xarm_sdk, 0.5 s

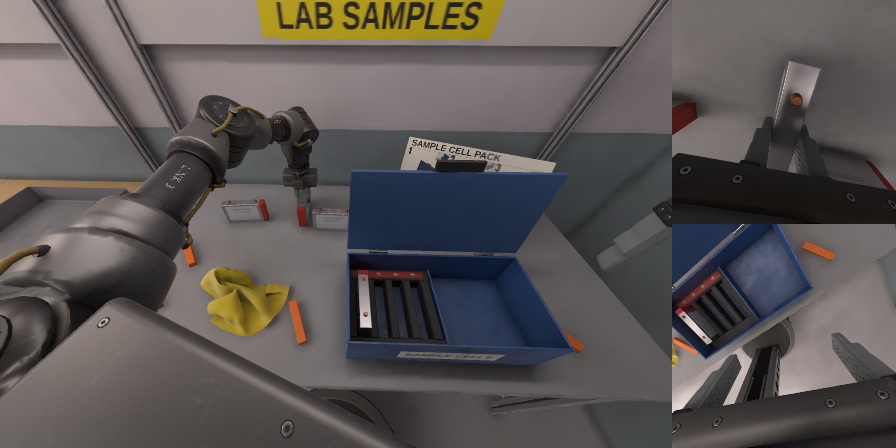R 372 -266 1207, 0 0 -100, 0 -100 0, 110. L 667 377 875, 0 0 -100, 35 -94 0, 27. Base. Head 22 47. Camera 124 30 1417, 63 25 -73, 37 -93 0
right.set_servo_cartesian([372.4, -265.6, 1207.1, -180.0, 0.0, -0.1])
right.set_gripper_position(850)
left.set_servo_cartesian([667.1, 376.7, 875.3, -179.9, 0.1, 20.4])
left.set_gripper_position(208)
base.move(0.0, 0.0, 0.0)
head.move(21.9, 46.9)

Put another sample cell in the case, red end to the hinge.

right.set_servo_cartesian([372.3, -265.5, 1207.2, -180.0, 0.0, -0.1])
left.set_servo_cartesian([665.0, 378.3, 886.1, -180.0, 0.0, 20.5])
left.set_gripper_position(92)
base.move(-0.1, 0.0, 0.0)
